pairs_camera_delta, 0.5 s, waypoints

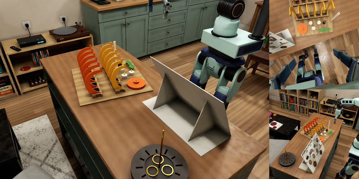R 126 -416 1176, 0 82 58, -46 -51 72, 138. Base. Camera 716, 0 -82 -58

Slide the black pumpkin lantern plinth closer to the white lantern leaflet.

position x=+0 y=+0 z=+0 | base forward=+28 left=+68 turn_left=+4.9
